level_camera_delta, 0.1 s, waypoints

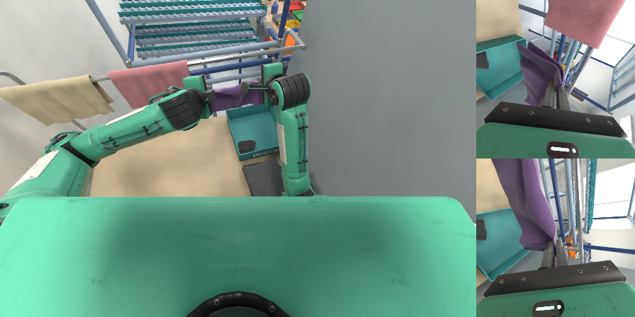R 79 362 493, -22 49 85, -13 -87 47, 5. L -97 364 450, 16 45 88, -12 -87 47, 5. Base. Head 0 62. Camera 830, 0 88 47, 100 0 0

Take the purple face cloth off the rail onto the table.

R477544492498500499499 L477545492497500499495 B499500500 E496499
